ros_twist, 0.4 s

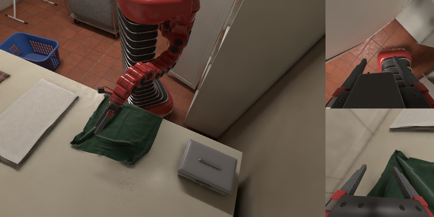R -516 -649 1024, -74 -44 -51, 2 75 -66, 80. L 406 169 697, 0 0 -100, 0 -100 0, 80. Camera -451 -1032 1750, 29 45 -84, 92 -38 12

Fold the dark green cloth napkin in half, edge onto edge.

right_twist: {linear: {x: 0.091, y: -0.075, z: -0.019}, angular: {x: 0.50, y: 0.22, z: 0.44}}
right_gripper: {position: 0.080}
left_twist: {linear: {x: 0.000, y: 0.000, z: 0.000}, angular: {x: 0.00, y: 0.00, z: 0.00}}
left_gripper: {position: 0.080}
